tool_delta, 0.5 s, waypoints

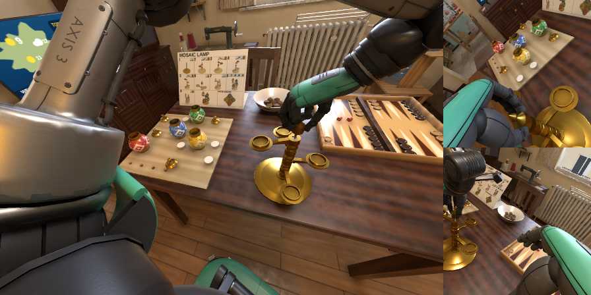R 434 130 133, -36 92 13, -12 -19 98, 96, tips 15 -12 123, 21 106 124, 4 106 125, -13 107 122, -28 104 102. L 161 237 285, 0 100 0, 90 0 -43, 18, tips 15 -29 124, 24 -62 126, 6 -63 125, -10 -43 56, -22 -42 51. Base. Head 35 37. Camera 476, -8 72 69, 99 11 0

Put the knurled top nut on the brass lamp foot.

R500500500t500500500 L497499507501500500485t501483495i498509498m500509497r500501500l500500500 B500500500
